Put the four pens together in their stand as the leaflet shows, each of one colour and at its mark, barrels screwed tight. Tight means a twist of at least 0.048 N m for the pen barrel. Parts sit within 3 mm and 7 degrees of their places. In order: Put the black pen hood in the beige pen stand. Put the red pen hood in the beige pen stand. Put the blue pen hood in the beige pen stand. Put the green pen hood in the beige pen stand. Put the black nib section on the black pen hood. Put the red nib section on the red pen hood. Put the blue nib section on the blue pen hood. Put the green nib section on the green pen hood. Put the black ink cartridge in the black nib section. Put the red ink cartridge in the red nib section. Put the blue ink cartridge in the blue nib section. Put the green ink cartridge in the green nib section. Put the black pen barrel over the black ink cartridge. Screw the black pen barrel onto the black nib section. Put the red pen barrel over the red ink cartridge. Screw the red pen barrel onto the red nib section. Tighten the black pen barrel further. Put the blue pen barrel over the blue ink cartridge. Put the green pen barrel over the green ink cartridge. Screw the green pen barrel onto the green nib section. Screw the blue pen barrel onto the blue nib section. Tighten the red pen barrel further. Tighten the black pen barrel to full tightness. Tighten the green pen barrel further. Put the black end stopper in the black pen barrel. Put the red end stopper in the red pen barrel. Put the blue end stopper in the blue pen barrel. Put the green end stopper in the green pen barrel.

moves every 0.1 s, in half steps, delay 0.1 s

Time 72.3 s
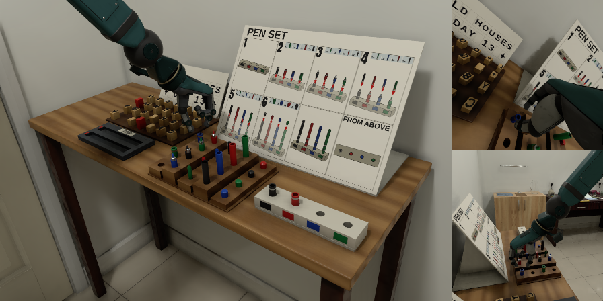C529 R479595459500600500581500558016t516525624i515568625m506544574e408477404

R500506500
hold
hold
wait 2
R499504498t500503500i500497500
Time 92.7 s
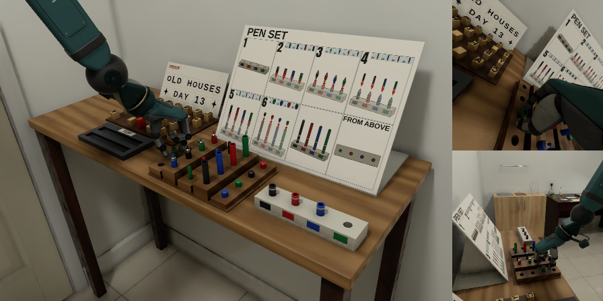C529 R465601442500600500584500555012t515528624i515566626m506544574e405472399

Ri500494500
Rt500505500i501494500
Rt500505500i501494500
Rt500501499i500497499
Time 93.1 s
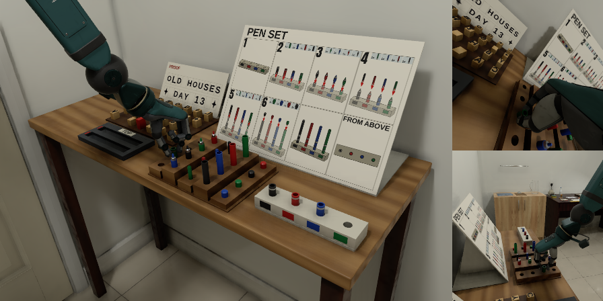C529 R465601442500600500584500555003t515533625i516560626m506544574e405472399

R500500500t501505498i501493497m500500499
Rt501510496i502488495m500500497
Rt501514496i502487495
Rm500500497
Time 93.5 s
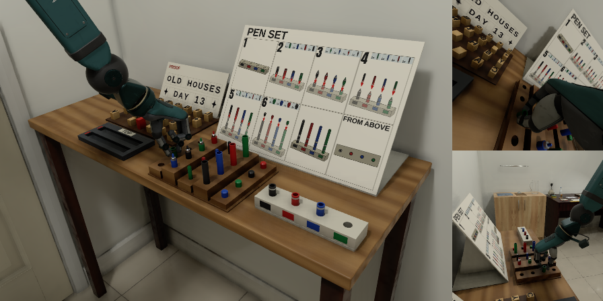C529 R465601442500600500584500555002t515534624i516557625m506544573e405472399

Rm500500497
Rt502513496m500500497
Rm500500497
R500498500
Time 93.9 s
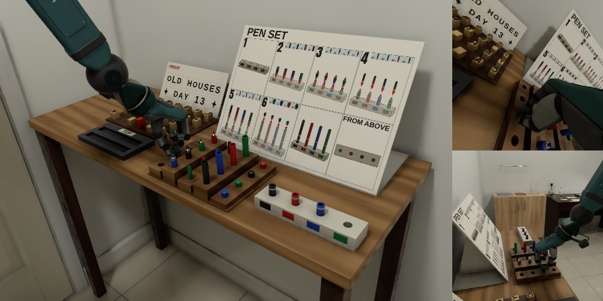C529 R465601442500600500584500555001t515535624i516557625m506544569e405472399

R500492500m500500497
R500484500
R500480500m500500497
R500478500
